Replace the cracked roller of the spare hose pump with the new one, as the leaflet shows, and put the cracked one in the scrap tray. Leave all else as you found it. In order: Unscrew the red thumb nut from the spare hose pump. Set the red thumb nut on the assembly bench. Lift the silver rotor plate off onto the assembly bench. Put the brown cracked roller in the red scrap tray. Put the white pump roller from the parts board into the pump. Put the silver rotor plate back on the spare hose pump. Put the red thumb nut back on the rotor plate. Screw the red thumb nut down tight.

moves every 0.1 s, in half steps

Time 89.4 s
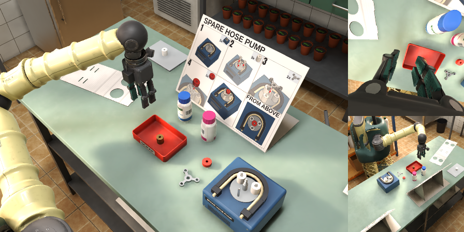C547 R463701462501600500570499428043e351684447

R458494594e501552506
R460494600e500534504
R466498599e504516504
R474502595
R486504594e504460498
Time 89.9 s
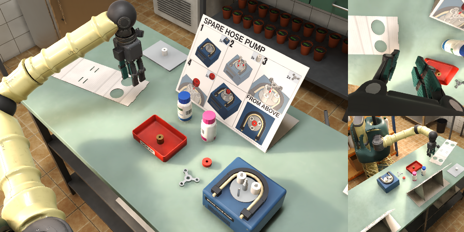C547 R455700488501600499570499428043e352692448

R496502595e505420494
R504502596e515404493
R510504599e530404495
R517506603e545428506
R521506605
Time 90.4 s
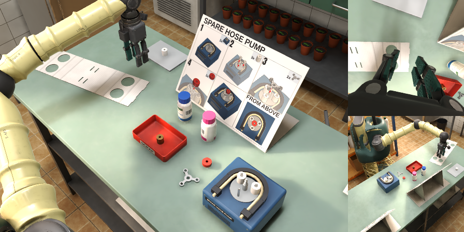C547 R457701514500600499570499428043e359671448

R524508594e562472523
R527510586e564470519
R531510582
R535514579
R538520575e575512528
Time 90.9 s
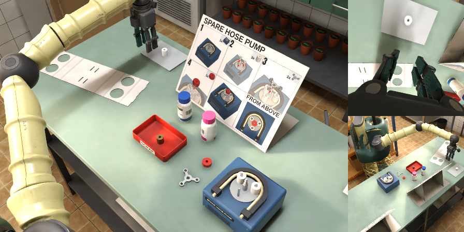C547 R465704537501600499570499428043e377666454

R540524569
R539524561
R537526553
R532528543e555520515
R527530534
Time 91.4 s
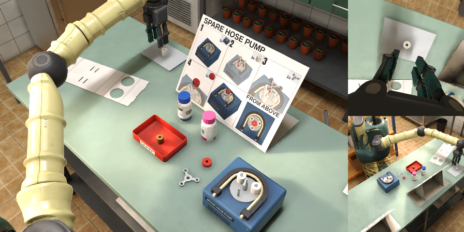C547 R475711551501600499570499428043e396670460

R520532526
R518532519
R513532515
R511528511
R505516508
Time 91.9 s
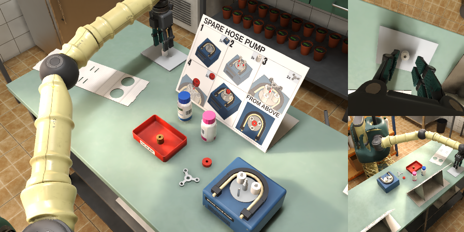C547 R479719555500600500570500428043e404674462

R500504502
hold
hold
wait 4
R498496498
hold
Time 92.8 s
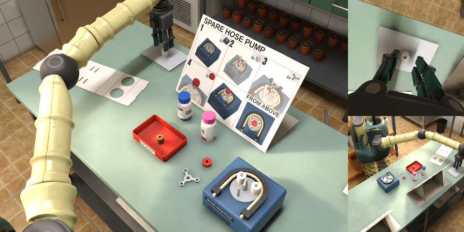C547 R479719556500600500570500428043e404674462

hold
R498500500
hold
R498504500500500500497e500510502
R500512502
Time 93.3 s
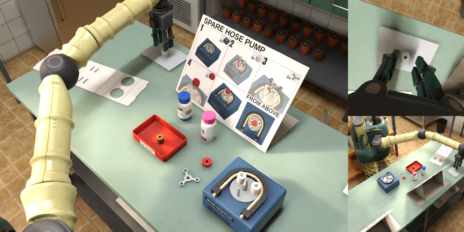C547 R478719556500600500570500428039e403675462

R500524504
R500530504
R500530502500500500496
R500528504
R500520504
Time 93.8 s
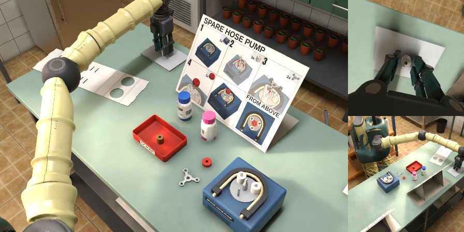C547 R479727557500600500570500428036e404679463

hold
hold
hold
R500498498500500500481
hold
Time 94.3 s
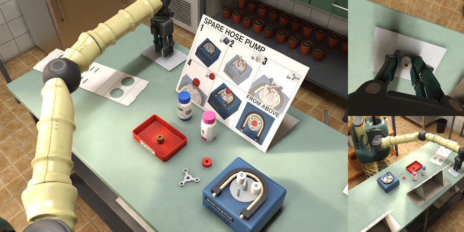C547 R479728557500600500570500428031e404679463

hold
hold
hold
R498498500500500500496
hold
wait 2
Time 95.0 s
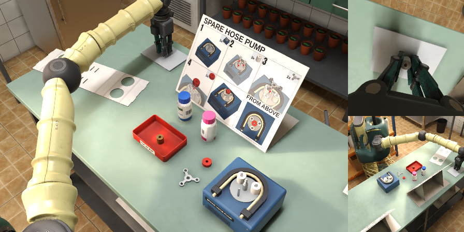C547 R479728557500600500570500428020e404679463

R500486500e500502500
R500472500
R500462500
R500458500
R498454498
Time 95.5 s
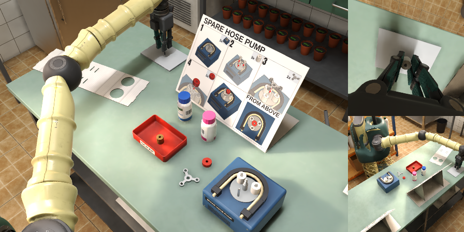C547 R479721557500600500570500428020e405676462

R493452493e498480494
R487446485
R480442476
R473446466
R468456459e443480487
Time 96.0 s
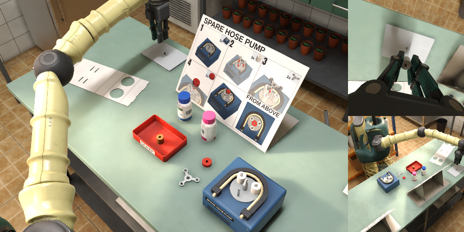C547 R475707552500600501570501428020e400668460

R465468447
R465476437
R462478427e418488477
R459480421
R457484417e415494469
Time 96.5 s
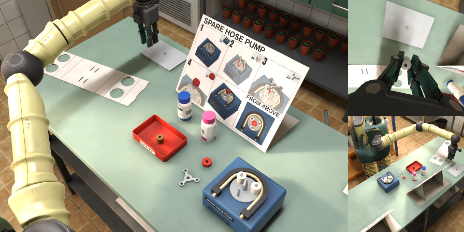C547 R466700535500600501570501428020e378664454

R457482415
R462480411e425492466
R468480408
R474484404e437492465
R478486404e441504469
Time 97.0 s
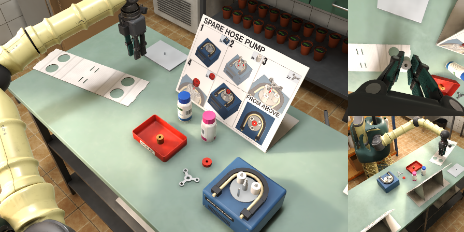C547 R456696511500600501570501428020e358661444

R487490413e457548492
R494492426e477594516
R497496438e492604525
R500494428e496588518
R502488405e499568512
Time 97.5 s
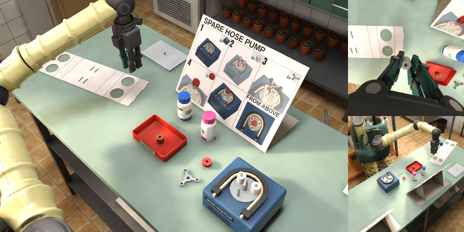C547 R455693491501600501570500428020e351680446

R509488397e499544506
R522490400e502514504
R532492403
R540494402e506458498
R546494404e507440493
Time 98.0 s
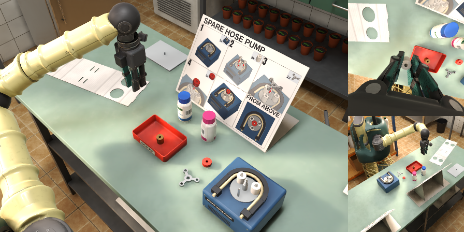C547 R461691464500600501570501428020e352681446

R550496403
R554498403e533462509
R560496405e546470518
R562496406e556468519
R563498410e562466519
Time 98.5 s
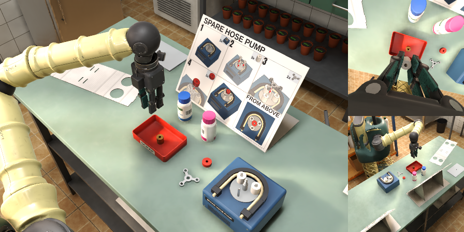C547 R475690439500600501570501428020e361669448

R563498414e566466519
R563496418e570464518
R564496420e574462516
R564496420e575462512
R562498423e579464509
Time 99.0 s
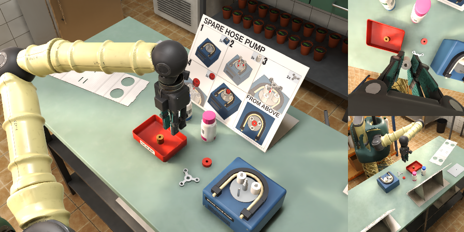C547 R492689417500600501570501428020e380658452

R562500427
R562500430e581466505
R561500433
R559500437e580470499
R553498437e578472497
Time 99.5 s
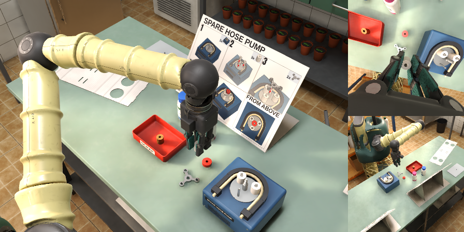C547 R508689399500600501570501428020e402648453

R549498440
R547500442e570474492
R546500448
R544500454e563482491
R542502456
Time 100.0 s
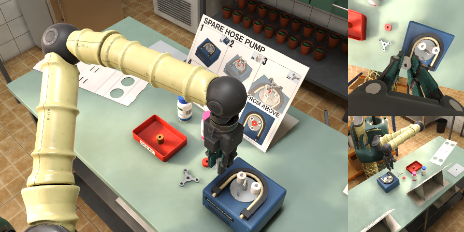C547 R521689384500600500570500428020e421640450

R540506456e557486487
R535510463
R528512472
R520516480e530500497
R511522487
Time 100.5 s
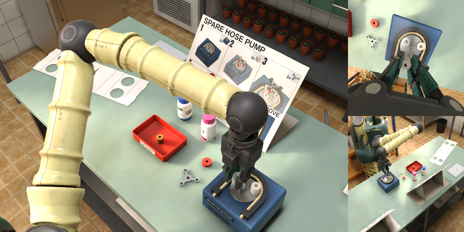C547 R530692376500600500570500428020e433638447

R505520494
hold
R498500498
hold
hold
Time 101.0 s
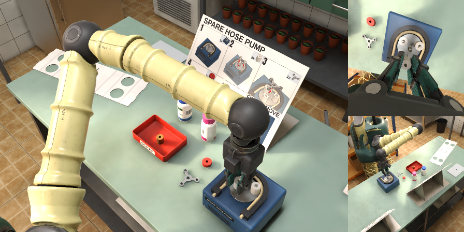C547 R531695375500600500570500428020e435638448

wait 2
R500502500
R502504498
R504506498
R502506498
Re504508504
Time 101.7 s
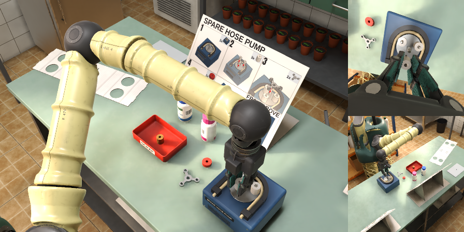C547 R531696374500600500570500428020e435638447

R500500500
hold
hold
hold
R500502498
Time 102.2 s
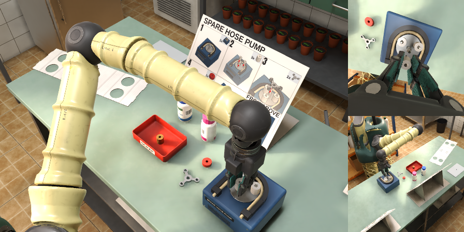C547 R531697375500600500570500428020e436639448

R500504498
R500504498
R500504500
R500506500
R500508500
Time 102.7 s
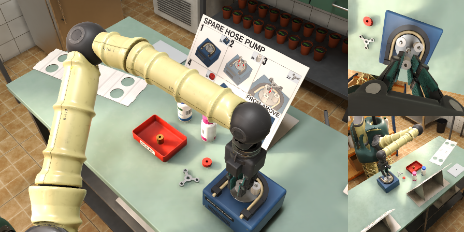C547 R532698374500600500570500428020e436639448

R498508500
R500508500
R500506500
hold
hold
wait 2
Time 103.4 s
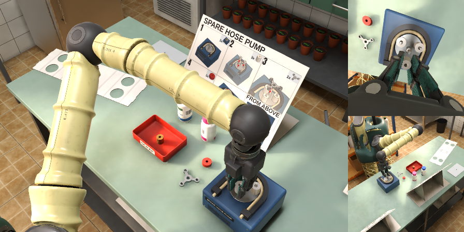C547 R531700374500600500570500428020e436640448

R500504500
R500510500
R500516500e504510506
R500518500
R500518498
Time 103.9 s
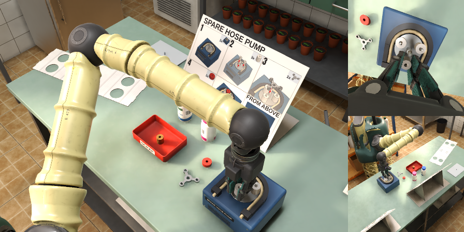C547 R531703374500600500570500428020e437641449

R500518498
R500516500
R500514500
Re500508504
hold
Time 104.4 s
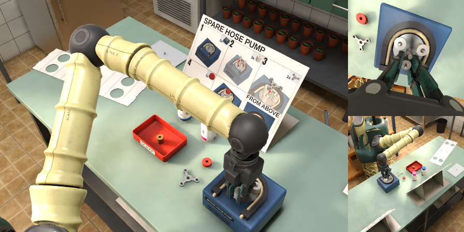C547 R531706374500600500570500428020e437642449

hold
hold
R500502500
R500504500
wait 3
R500500500
R500500500500500500518
hold
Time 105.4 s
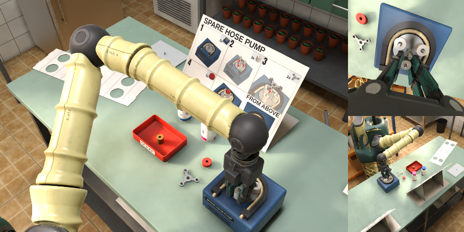C547 R532707374500600500570500428034e437642449

hold
R498498498
hold
hold
hold
R500486500
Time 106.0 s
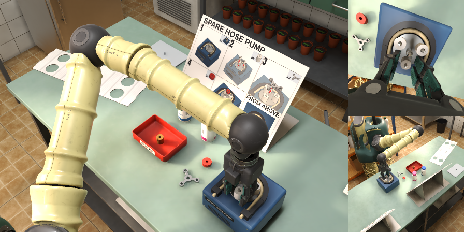C547 R531707374500600500570500428038e437642449

R500472500e498494496
R500462500
R496460502
R487456511e478490498
R476456520500500500507
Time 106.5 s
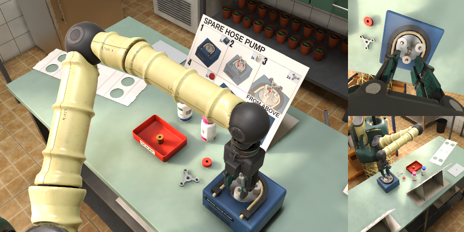C547 R531697375500600500570500428038e434639448

R464472531e453506510
R455490538500500500506
R446500545e429522518
R440502551500500500505
R440506551e421530515
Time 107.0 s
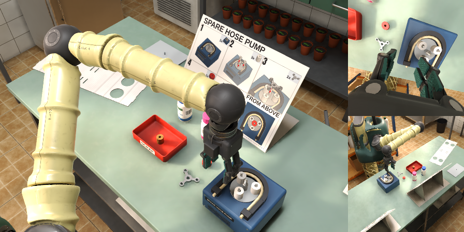C547 R518694386501600500570499428058e417643452

R442514549502500500507e425536514
R444528549
R446538547500500502505e431544512
R451548540
R461556533500500502506e449548510
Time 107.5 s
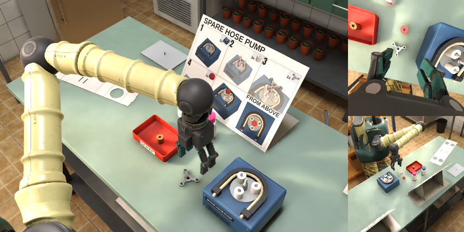C547 R504702399501600500570499428072e397655455

R472560524
R481560516e479540510
R491560509
R496560504e497534510
R498554502
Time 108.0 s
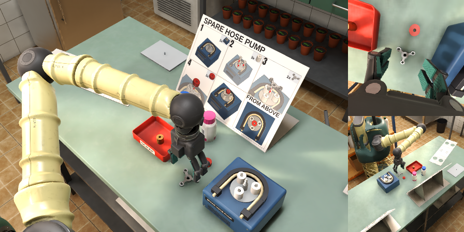C547 R499719403500600500570500428079e392665458

R500544502e503528510
R500534500
R500526500
R500514498
hold
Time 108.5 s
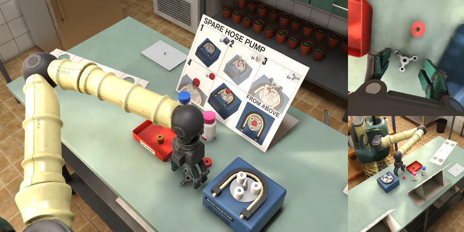C547 R499728403500600500570500428079e393670459

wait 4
R500500500
hold
R500500502
hold
R500500500
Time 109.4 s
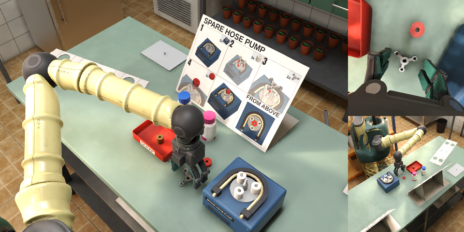C547 R500728403500600500570500428079e393670459

hold
R500500498500500500503
R498506500
R496512500500500500495e496514502
R494518501
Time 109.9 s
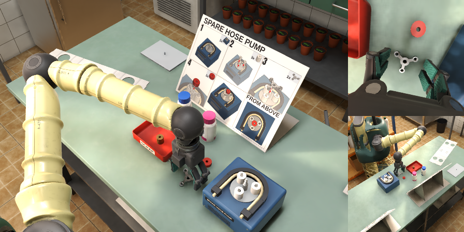C547 R499730403500600500570500428077e393671459

R494520501500500500495
R496518500
R496516500
hold
hold
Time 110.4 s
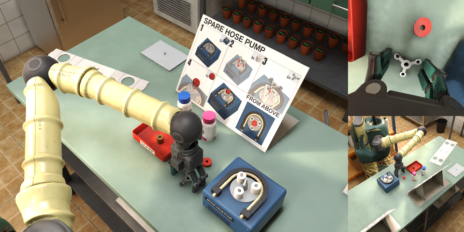C547 R498734404500600500570500428077e392673460

R498500498500500500482
hold
hold
R500502500
hold
R500502500500500500495
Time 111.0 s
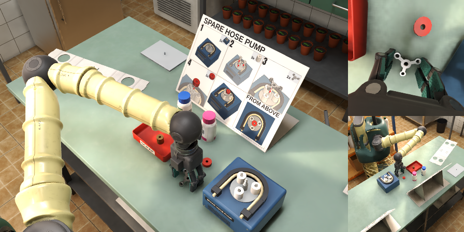C547 R498733403500600500570500428062e392673460

Re500510504
hold
hold
hold
R500492500
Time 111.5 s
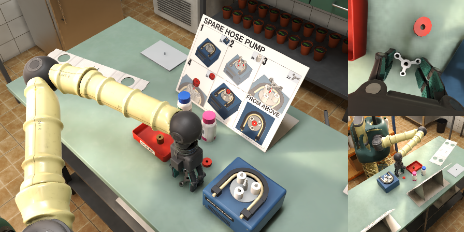C547 R498733403500600500570500428062e392674460

R500480498
R500468498
R500460498e496482496
R500454500
R500448500e495474492
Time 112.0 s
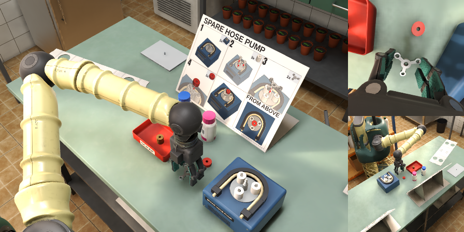C547 R498723403500600500570500428062e391669459

R502442498500500500500
R504438496e501466492
R508434495
R511434493e513462491
R517436487
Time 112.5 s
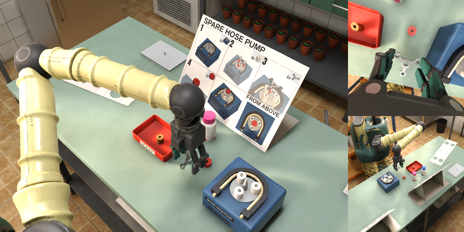C547 R500706402500600500570500428062e392659456

R525440482e531462491
R538446473
R549450466e563458491
R557460461
R559472463e574466492
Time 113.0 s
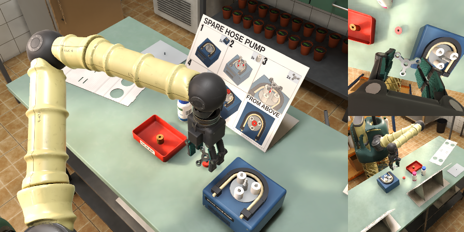C547 R512693394500600500570500428062e406647453

R559484463
R559494463e571480490
R555498463
R553496465e563486489
R548496470
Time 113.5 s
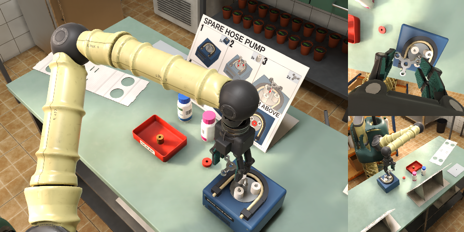C547 R526692385500600500570500428062e425641450

R544500472
R538506475e545494492
R532510477
R519516486
R505518494
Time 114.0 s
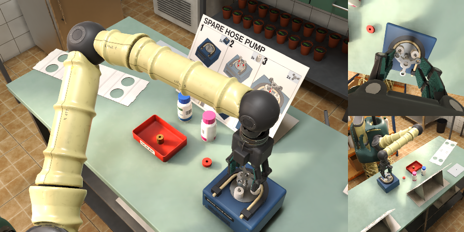C547 R536695379500600500569500428062e437639447

R498512498
hold
hold
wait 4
R500502500
R502504502e504508504
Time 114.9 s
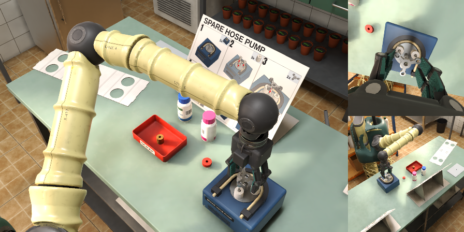C547 R536696379500600500570500428062e437639448

R502506502
R502506502
R500504500
hold
hold
